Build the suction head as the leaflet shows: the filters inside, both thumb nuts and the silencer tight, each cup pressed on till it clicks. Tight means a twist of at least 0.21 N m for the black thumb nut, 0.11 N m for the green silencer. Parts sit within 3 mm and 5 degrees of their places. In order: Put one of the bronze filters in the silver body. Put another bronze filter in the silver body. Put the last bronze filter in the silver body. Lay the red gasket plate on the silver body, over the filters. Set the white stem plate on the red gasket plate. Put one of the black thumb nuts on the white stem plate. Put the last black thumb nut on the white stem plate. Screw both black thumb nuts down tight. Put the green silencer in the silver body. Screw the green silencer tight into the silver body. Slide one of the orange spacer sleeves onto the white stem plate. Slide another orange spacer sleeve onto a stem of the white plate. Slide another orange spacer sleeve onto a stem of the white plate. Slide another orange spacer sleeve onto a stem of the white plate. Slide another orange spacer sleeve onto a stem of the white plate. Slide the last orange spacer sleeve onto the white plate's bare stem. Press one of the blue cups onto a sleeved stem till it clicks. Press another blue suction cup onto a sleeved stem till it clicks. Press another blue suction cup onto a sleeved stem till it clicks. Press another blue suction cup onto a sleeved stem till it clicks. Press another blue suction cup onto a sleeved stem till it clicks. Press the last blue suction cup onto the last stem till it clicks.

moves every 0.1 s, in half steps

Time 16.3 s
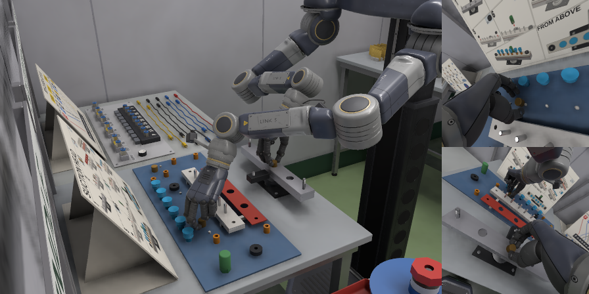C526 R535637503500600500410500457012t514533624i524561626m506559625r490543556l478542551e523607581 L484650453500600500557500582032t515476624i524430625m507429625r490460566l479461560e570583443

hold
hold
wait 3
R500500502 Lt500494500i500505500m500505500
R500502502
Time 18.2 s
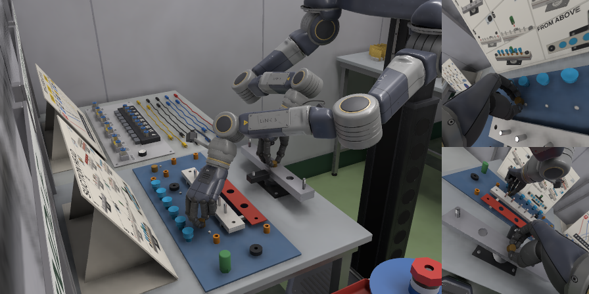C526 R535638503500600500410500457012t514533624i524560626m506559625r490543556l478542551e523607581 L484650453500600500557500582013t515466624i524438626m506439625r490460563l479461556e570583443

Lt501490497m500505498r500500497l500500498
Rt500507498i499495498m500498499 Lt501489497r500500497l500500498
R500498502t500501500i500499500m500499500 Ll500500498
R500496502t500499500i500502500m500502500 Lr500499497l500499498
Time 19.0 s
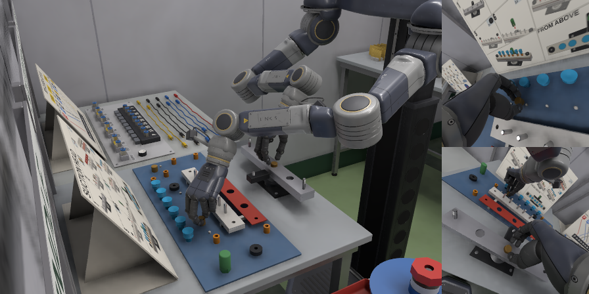C526 R534635504500600500410500457022t514528625i524566626m506564625r490543556l478542551e522606582 L484647453500600500557500582012t515466624i524439625m506440625r490459557l478459552e571582442

R448476541r500499504l500499504e488480561 L529436515500510500500r500499499
R428482557r500497504l500499503e495480588 L549432526500514500500r499499499
R419488562r500499505l500501504e504482597 L569440535500516500500t502486496m500505498
R415490563l501499504e514482595 L580454541500518500500r500499499e540484459
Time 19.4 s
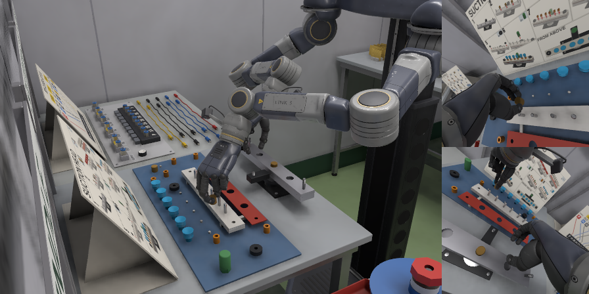C526 R519631515500600500410500457032t515524624i524571626m506570625r490539562l478540555e521602598 L494634458499600500565501576012t515466624i525439625m506440625r490458556l478458551e577577434

R413494561m501500500r500501503l501499504e519480590 L587468544500520498500e540488463
R410498558r500500502e521480578 L591478546500522498500e539494469
R410498556r500500501e523482565 L591486548502524498500e540500473
R410500554e519482552 L591492548502524498500e539502477
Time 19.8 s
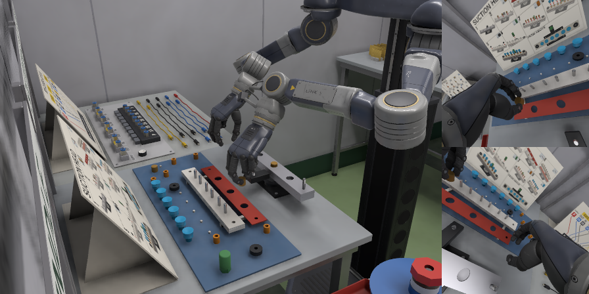C526 R499631527501600500410500457032t515523624i524571626m507570625r490540566l479539559e526598616 L513629468499600500577501564012t515466624i525439625m506440625r490457556l478458551e586576426

R405502548e513482538 L593498547500522498500e533504480
R403504541e504482522 L591504548500520498500e530508485
R400504531e493482507 L589510546502520498500i498509497e527510491
R399508515e482482489 L580514541502518500500e521510492
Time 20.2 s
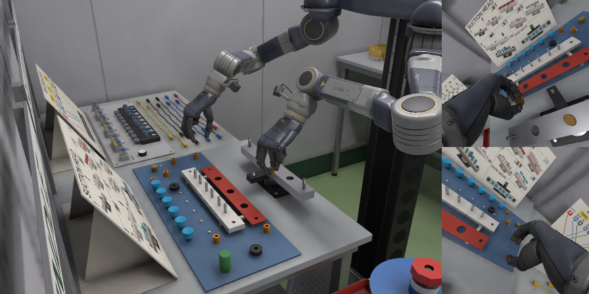C526 R478632537501600500410501457032t515523624i524571626m507570625r490540566l479539559e527594622 L532629478500600500586500551012t515466624i525439625m506440625r490457556l478458551e593577423

R398510499e471484470 L567518535500514500500e513512496
R401514480e462484454 L549518524500510498500e508510499
R407518463e457486436 L531518515500508498500
R421522452e460488430 L515514508
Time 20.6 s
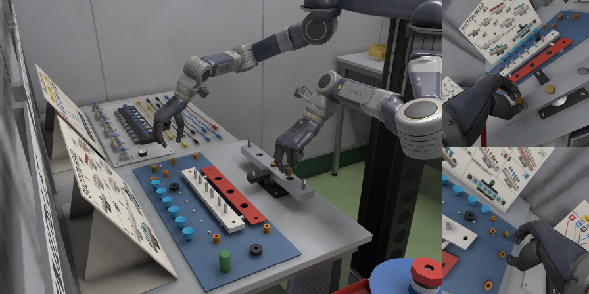C526 R455635533501600500410501457032t515523624i524571626m507570625r490540566l479539559e519590613 L543633484500600500590500544012t515466624i525439625m506440625r490457556l478458551e595579422

R439524451e468492432 L507506503502502500500
R459522460e479496445
R478520475
R492514487
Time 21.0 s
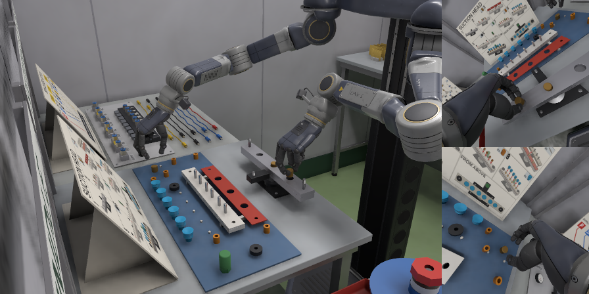C526 R444640526501600500410501457032t515523624i524571626m507570625r490540566l479539559e514589602 L544634484500600501590500543012t515466624i525439625m506440625r490457556l478458551e596580422

hold
Lt503486496i497509497
hold
hold
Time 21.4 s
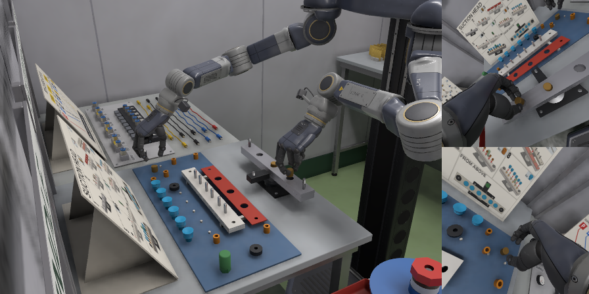C526 R444641525500600500410500457032t515523624i524571626m507570625r490540566l479539559e514589601 L544634485500600501590500543012t515466625i523439625m506440625r490457556l478458551e596580422

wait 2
R504498499 L502500500
hold
L502500500
R502498500 L502500500
hold
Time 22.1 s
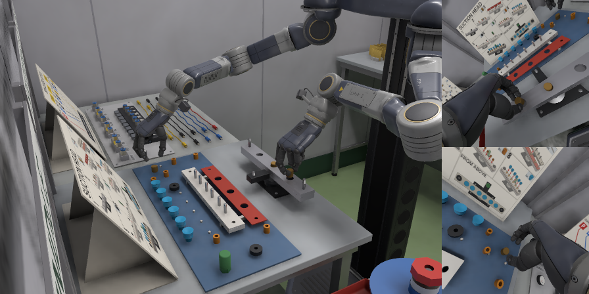C526 R444641525500600500410500457032t515523624i524571626m507570625r490540566l479539559e514589601 L544634484500600501590500543012t515466625i523439625m506440625r490457556l478458551e596580422

R502500500
R502510500 L504502499
R502524502 L504506501
R504532501 L504508501
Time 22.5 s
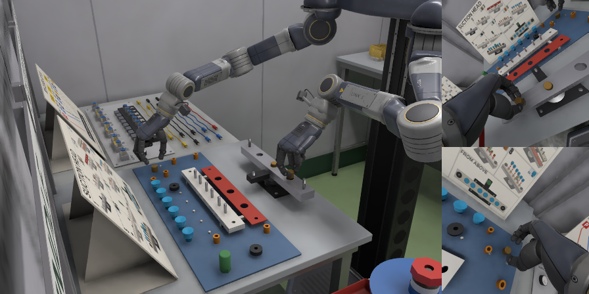C526 R444645525500600500410500457032t515523624i524571626m507570625r490540566l479539559e515591600 L544635484500600501590500543012t515466625i523439625m506440625r490457556l478458551e596580422

R504532499 L502508502
R502526500 L502508500
R502518500 L502506500
L502504500
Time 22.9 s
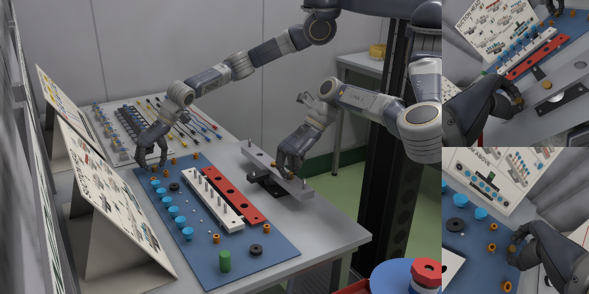C526 R444650525500600500410500457032t515523624i524571626m507570625r490540566l479539559e516593599 L544637484500600501590500543012t516467625i523439625m506440625r490457556l478458551e597581422

Lt501486496i499510497m500504499
R502498502
hold
hold
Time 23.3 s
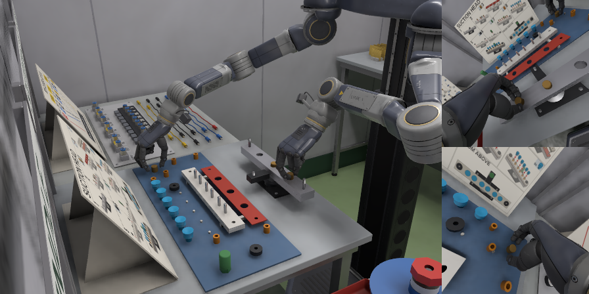C526 R444650525500600500410500457032t515523624i524571626m507570625r490540566l479539559e516593599 L544637484500600501590500543012t515467625i524439625m506440625r490457556l478458551e597581422

hold
Rt500505500i500493500m500495500 L502500500
L502502500
Rt500505500i500493499m500495500 L502504500
Rt500504500i500493499m500495500 L502506500
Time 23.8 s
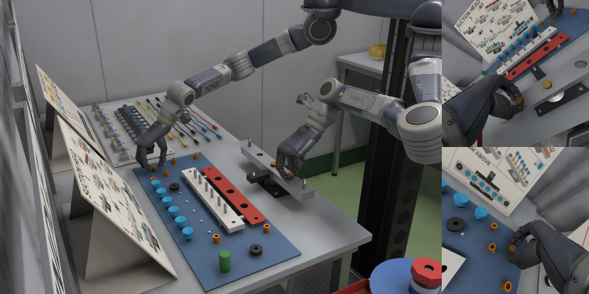C526 R444650525500600500410500457022t515528624i524564626m507565625r490540566l479539559e516593599 L544638484500600501590500543012t515467625i524439625m507440625r490457556l478458551e597581422

Rt500504500i500494500m500495500
Rt500504500m500495500
Rt499500500i499500500m500495500
Rt500503499i499497499m500499499
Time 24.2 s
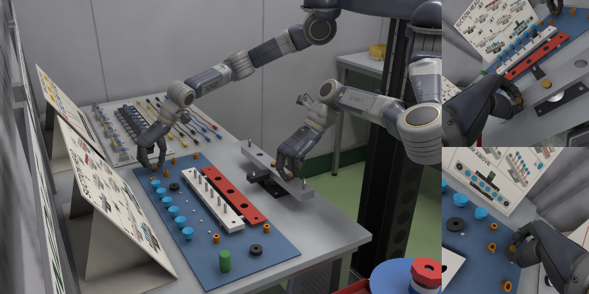C526 R444650525500600500410500457015t515530625i524560626m507560626r490540566l479539559e516593599 L544638484500600501590500543012t515467625i524439625m507440625r490457556l478458551e597581422

Rt501509497i499495498m499497498r500500499l500500499
Rt501512497i500494498m499497498r500500497l500500497
Rl501500497
Rm500496498r500500497
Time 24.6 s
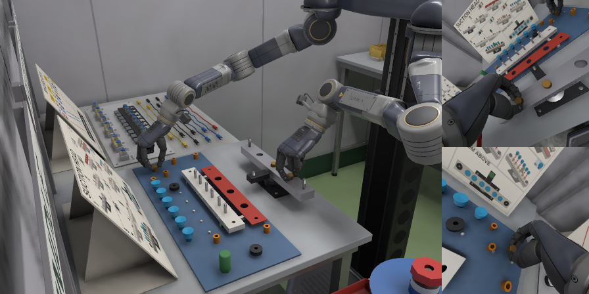C526 R444650525500600500410500457013t515532624i524558625m506560625r490540564l479539557e516593599 L544638484500600501590500543012t515467625i524439625m507440625r490457556l478458551e597581422

Rm500495498r500500497l501501497
hold
Rr500500497l500500498
R506490499r500500497l500500498 Lt500493498i499505498m500502499
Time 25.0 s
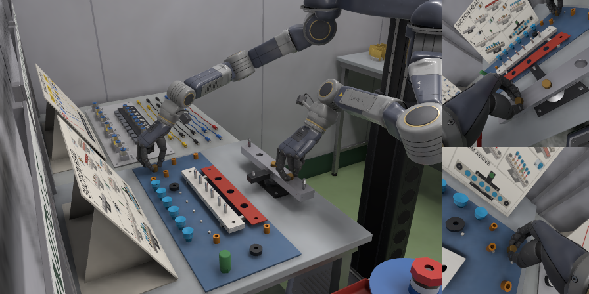C526 R444650525500600500410500457012t515532624i524558625m506560625r491540560l479540554e516593599 L544638484500600501590500543012t515467625i524439625m507440625r490457556l478458551e597581422

R510472498 Lt499500500i500501500m500501500
R528458499e497486517 L502496502t500502500i500498500m500498500
R560454498r499501498l500501499e505492532 L502494502t500503500i500497500m500497500
R589458497t501511497i498494498e514502536 L502486500t500503500i500496500m500496500
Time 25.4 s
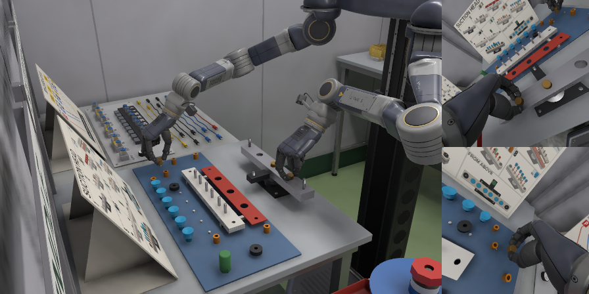C526 R451643524500600500410500457012t515532624i524558625m506560625r490540558l479540552e516592604 L544638484500600501590500543016t515469625i524437625m507438625r490457556l478458551e597581422

R605464497t502512496m500494498l500501499e518510534 L501474496498498500500t500507500i500493500m500492500r500501502l500501501
R611472496t502514496i498493498r500502499l500501499e516512526 L488468480498496500500t500514500i500485500m500485500r500502506l501503503
R611476496e515514520 L468472455500494502500t500518500i500482500m500482500r500501504l500501504
R613480495m500493497e516516511 L454484431500492502500t500514499i500487500r500503504l500501503
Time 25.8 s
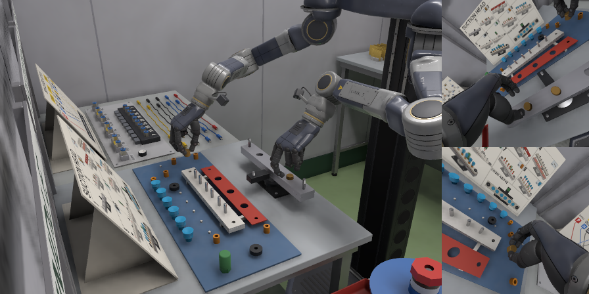C526 R474636523499600499410499457012t515532624i524559626m506560625r490542556l478541551e521595611 L540632479500600500589500545044t515482625i524423626m507423626r490459560l478460554e598578420

R612484493r500501499e513516506 L448502420500492502500r500501505l500499504
R612486493e510516498 L446516418498490502500l501501504
R613488495e507516491 L446524420498490502500r500499503l501501504
R613490495e503518483 L452528429500490502500r500500502
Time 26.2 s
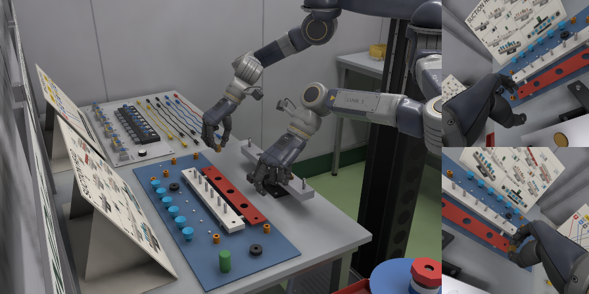C526 R498633522499600499410499457012t515532624i524558626m507560625r490543556l478541551e523598611 L528634461499600499586501552058t515490624i524417626m507417625r490460565l479461558e605575417

R615494495e502520473 L462532442500492502500r500500501
R607500496e501520469 L473532460498494502500
R591504497e503520469 L486528480498496502500
R568508497e503518471 L495518493
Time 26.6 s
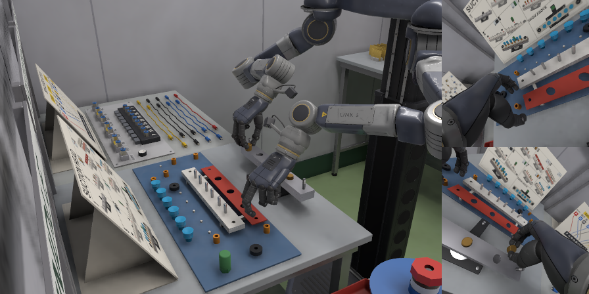C526 R520632521500600499410499457012t515532624i524558626m507560625r490543556l478541551e524603606 L522641452498600499583502556058t515490624i524417626m507417625r490460566l479461559e606578418

R544512499e503512481 L500506498498498502500
R524512500
R510506500 L503500504500500500500
hold
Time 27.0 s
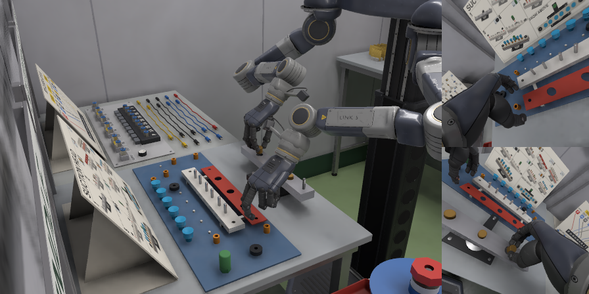C526 R527634521500600500410500457012t515532624i524558626m507560625r490543556l478541551e525605603 L521642452498600499583503556058t515490624i524417626m507417625r490460566l479461559e606578418

hold
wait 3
R500500502 L500496502
hold
hold
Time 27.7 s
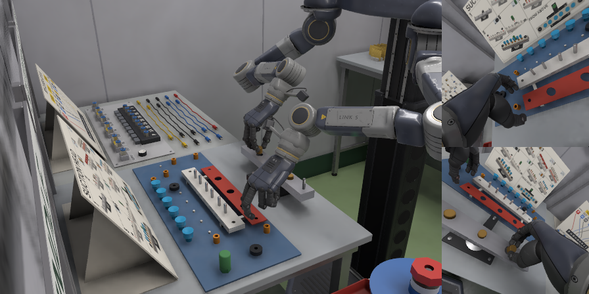C526 R526635521500600500410500457012t515532624i524558626m507560625r490543556l478541551e525605604 L521642452498600499583502556058t515490624i524417626m507417625r490460566l479461559e605578418

hold
R500502500
R500506500
R500508502
R500506502
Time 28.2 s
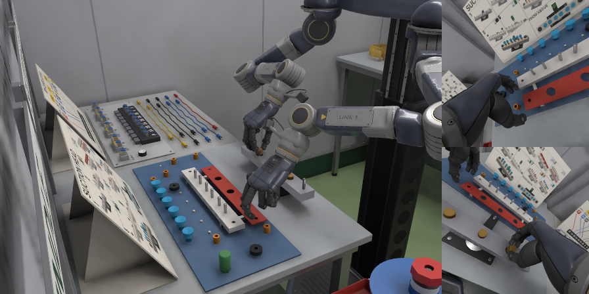C526 R526636520500600500410500457012t515532624i524558626m507560625r490543556l478541551e525605604 L521642452498600499583502556058t515490624i524417626m507417625r490460566l479461559e605578418

R500506502
R500508502
hold
hold
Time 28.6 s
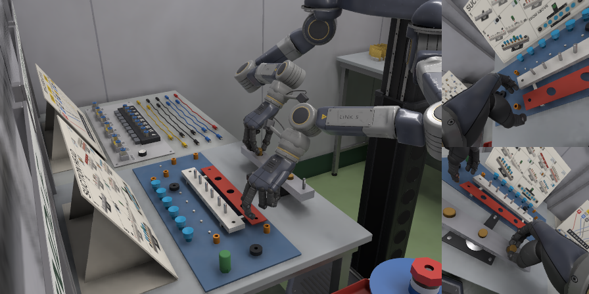C526 R526636520500600500410500457012t515532624i524558625m507560625r490543556l478541551e526605605 L521642452498600499583503556058t515490624i524417626m507417625r490460566l479461559e605578418

R500500502
R500496502
R502496500
R506496499
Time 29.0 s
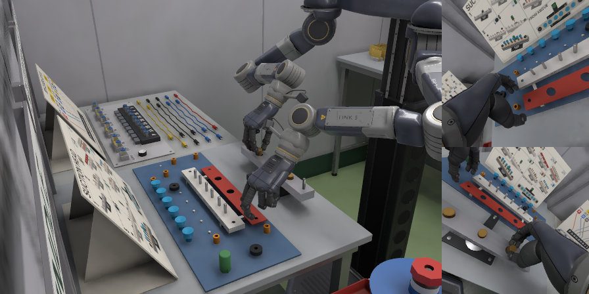C526 R526636520500600500410500457012t515532624i524558625m507560625r490543556l478541551e525605604 L521642452498600499583502556058t515490624i524417626m507417625r490460566l479461559e605578418

R506500499
R504504499
R502506502
R500508502
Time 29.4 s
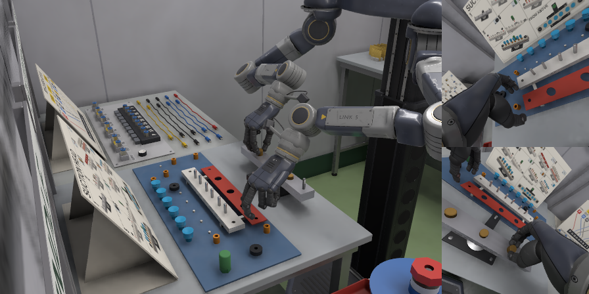C526 R527637520500600500410500457012t515532624i524558625m507560625r490543556l478541551e526606604 L521642452498600499583502556058t515490624i524417626m507417625r490460566l479461559e605578418

hold
hold
hold
hold
R502502502
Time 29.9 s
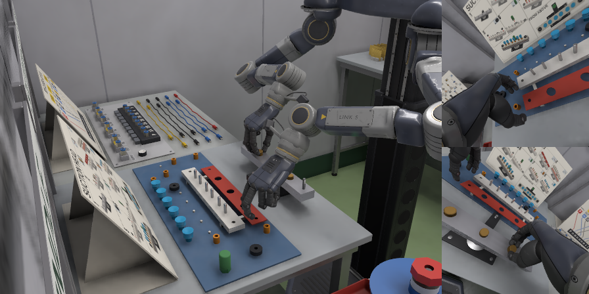C526 R527638520500600500410500457012t515532624i524558625m507560625r490543556l478541551e526606604 L521642452498600499583502556058t515490624i524417626m507417625r490460566l479461559e605578418

hold
R502502502
R502502500
hold
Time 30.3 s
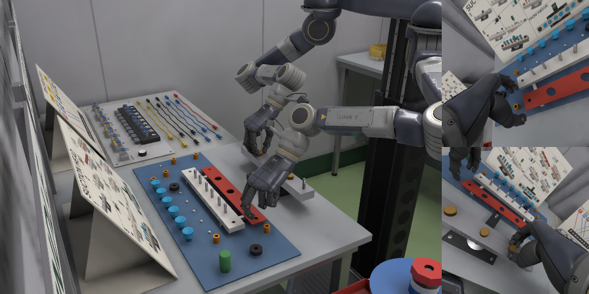C526 R527638520500600500410500457012t515532624i524558625m507560625r490543556l478541551e526606604 L521642452498600499583502556058t515490624i524417626m507417625r490460566l479461559e605578418

hold
Rt500513496
hold
Rt500507498i499497499m500497499
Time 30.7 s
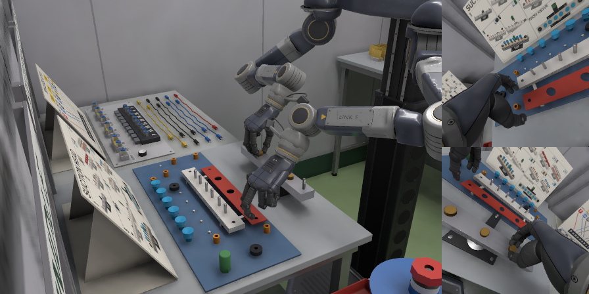C526 R527638520500600500410500457012t515532624i524558625m507560625r490543556l478541551e526606604 L521642452498600499583502556058t515490624i524417626m507417625r490460566l479461559e605578418

R500498502t501500500i500501500m500499500
R500496502t501499500i500502500m500501500
R502494502t501498500i500503500m500503500
R500486502t500497500i500503500m500504500
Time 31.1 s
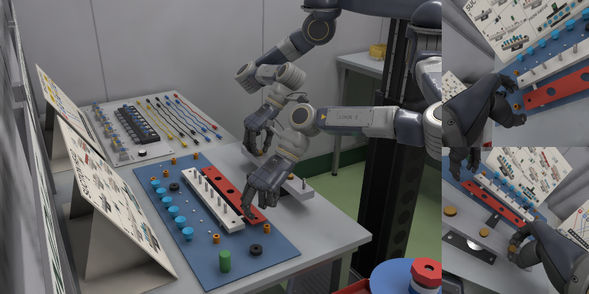C526 R527637520500600500410500457017t515530624i524561626m507562625r490543556l478541551e526606604 L521642452498600499583502556058t515490624i524417626m507417625r490460566l479461559e605578418

R496474501500502500500t500492500i500510500m500508500r500499502l500499501
R476468504500504500500t500485500i500517500m500515500r500498506l501497503
R446472507500506502500t500483500i500520500m500518500r500499505l500498505e488478510
R420484509498508502500r500499503e492476524
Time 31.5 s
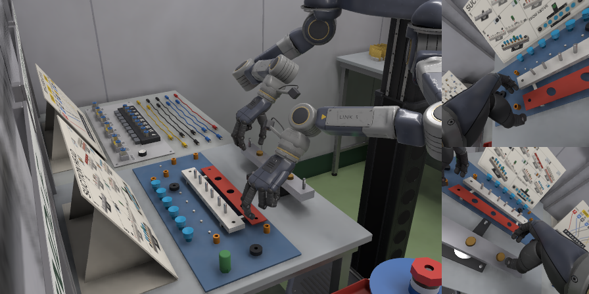C526 R518632521499600500408499460051t515514625i524580626m507579625r490541561l478539555e524603604 L521642452498600499583502556058t515490624i524417626m507417625r490460566l479461559e605578418

R406500510498510502500r500500502l500500502e496482527
R402514510498510502500r500500502l500501503e502488522
R402524510498510502500r500500502e503492520
R414530508498510502500r500500502l501500502
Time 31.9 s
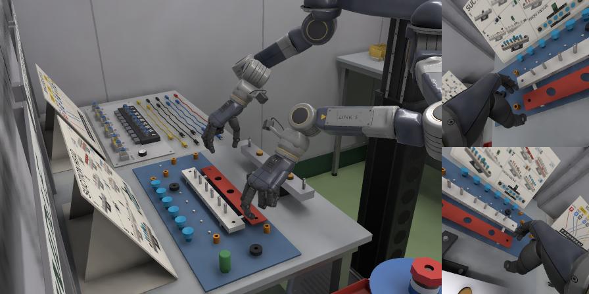C526 R496635523499600499406499467058t515510624i524584626m507583625r490541563l478540558e524600609 L521642452498600499583502556058t515490624i524417626m507417625r490460566l479461559e605578418

R432534507498508502500r500500502l501500501
R454532506498506502500r500500502
R474526504498506502500r500500502l500500501
R490518502
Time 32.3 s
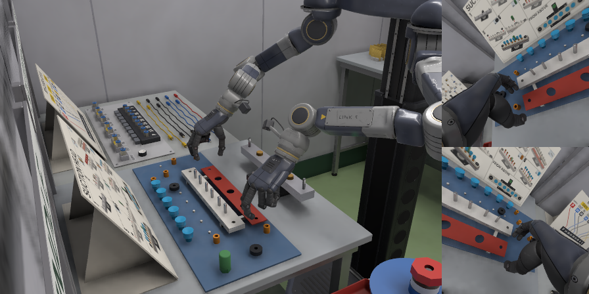C526 R487642524498600499404498472059t515510624i524584626m507583625r490541565l479540559e525602610 L521642452498600499583502556058t515490624i524417626m507417625r490460566l479461559e605578418

hold
hold
hold
hold
R502510500 L500512502
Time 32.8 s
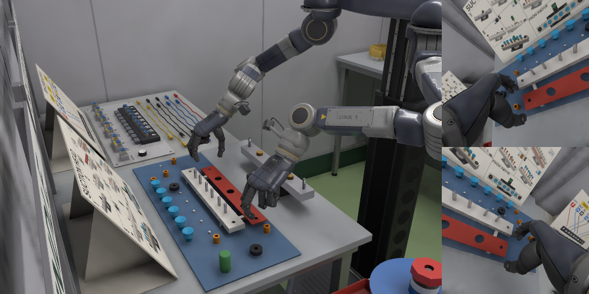C526 R487642524498600499404497472059t515510624i524584626m507583625r490541566l479539559e526602610 L521642452498600499583502556058t515490624i524417626m507417625r490460566l479461559e605578418

R504524499 L500524502
R504532501e506508499 L500532502
R504534501 L502534502
R502526502 L502528502e497510505
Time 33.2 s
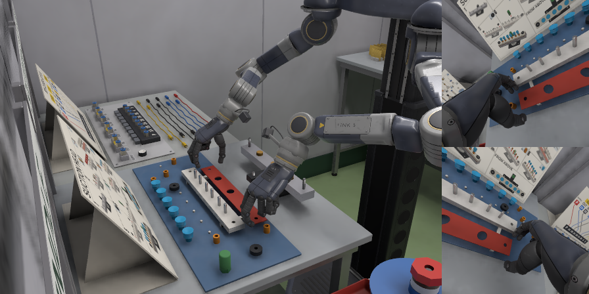C526 R487649523497600498404497472059t515510624i524584626m507583625r490541566l479539559e527604610 L521649452498600499583502556058t515490624i524417626m507417625r490460566l479461559e605582419

R502518502 L502516502
R502508500500500500500
L502502500
hold
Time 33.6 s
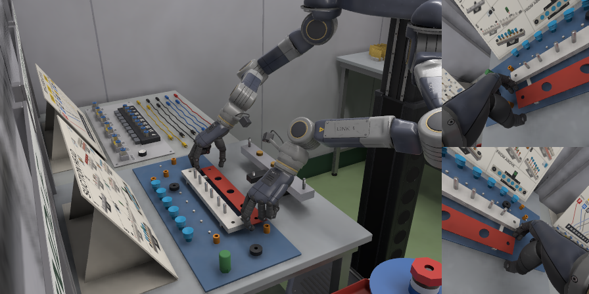C526 R488651523498600499404497472058t515510624i524584626m507583625r490541566l479539559e528605610 L521651452498600499583503556058t515490624i524417626m507417625r490460566l479461559e605583419

hold
Li499500500
Rt500504500i500496500m500496500 Lt500495500i500504500m500504500
R500498502t500512500i500488500m500488500 Lt500487500i500512500m500512500
Rt500512500m500488500 Lm500512500
Rt500510500i500495500m500495500 Lt500499500i500501500m500501500
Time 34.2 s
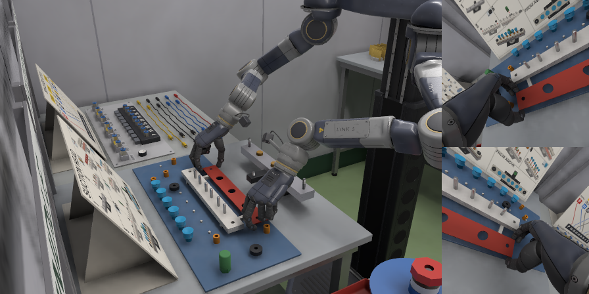C526 R487651524498600499404497472040t515518625i524574626m507573625r490541566l479539559e528605610 L521651452498600499583502556040t515481624i524426626m507427626r490460566l479461559e605583419

Rt500499500i500498500 Lt501496499i499501499m500500499r500499498l500500499
Rt500502499i499495499m499499499r500500499l500500499 Li499502499r500500497l501500497
Rt500503499r500500497l500500497 Lt501494499i500504499m500503499
Rt500506499i500495499m500496499 Lt500496500r500500497l501500497
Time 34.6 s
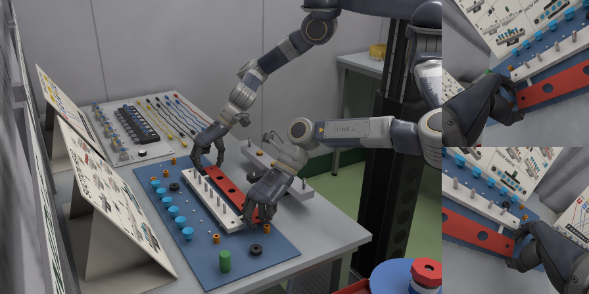C526 R487651524498600499404497472039t515518624i523573626m506571625r490541565l478539558e528605610 L521651452498600499583502556039t515480624i524425625m507427625r490460563l479461557e605583419

Rr500500497 Lr500500497
Rt501506499r500500497l501501498 Ll500499498
Rl501501498 Lt500495500i499504500m500501500r499499498
Ri499495499r500501498l500501498
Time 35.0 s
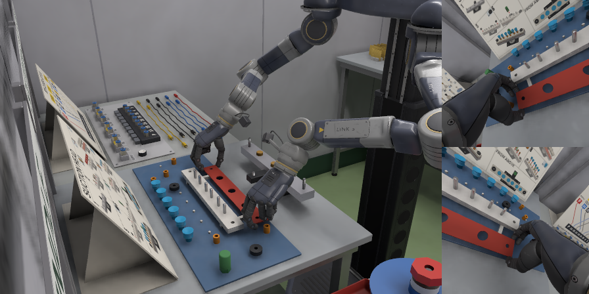C526 R487651524498600499404497472037t515519624i524574626m507569624r490541561l479540555e528605610 L521651452498600499583502556038t515480624i524425625m507428624r490459560l479460554e605583419

hold
Lt501495499i500506499m500501500r500499499l500499499
hold
R502494502 L502496502
R504478501 L502480502
R509460503 L509460505
